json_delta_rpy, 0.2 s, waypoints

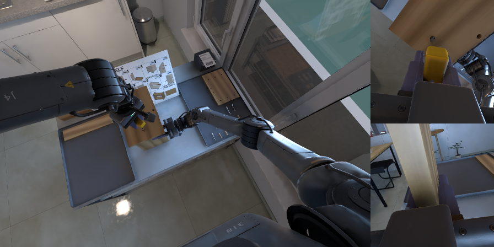R 461 44 196, 1 100 1, 100 -1 -1, 20. L 462 63 414, 0 1 -100, 53 -85 0, 26. Base. Camera 209 -21 964, 30 -13 -94, -40 -92 0

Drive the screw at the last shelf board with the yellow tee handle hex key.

{"right": {"position": {"x": 0.0, "y": 0.0, "z": 0.3}, "rotation": {"roll": -0.2, "pitch": 0.1, "yaw": 0.7}, "grip": 0.00}, "left": {"position": {"x": -1.3, "y": -0.4, "z": -3.0}, "rotation": {"roll": -0.5, "pitch": 0.2, "yaw": -1.0}, "grip": 0.00}, "base": {"forward": 0.1, "left": 0.0, "turn_left": 0.0}}
